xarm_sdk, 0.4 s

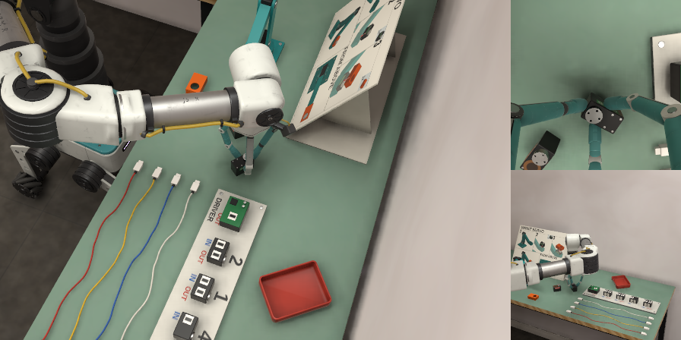R 610 -188 30, 0 0 -100, -54 -84 0, 23, tips 0 -17 198, 16 8 200, -16 8 199. Camera 846 -807 1095, -17 49 -86, 90 42 6
arm.set_servo_cartesian([610.4, -188.4, 30.1, -179.8, 0.1, -32.7])
arm.set_gripper_position(112)
arm.move_thumb(0.0, -17.4, 198.2)
arm.move_index(15.9, 8.2, 199.5)
arm.move_middle(-16.4, 8.2, 199.3)

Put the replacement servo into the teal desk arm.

arm.set_servo_cartesian([610.5, -188.0, 51.0, -179.7, 0.1, -32.7])
arm.set_gripper_position(40)
arm.move_thumb(0.0, -5.7, 194.4)
arm.move_index(-5.1, -1.9, 191.5)
arm.move_middle(3.7, -1.9, 191.7)
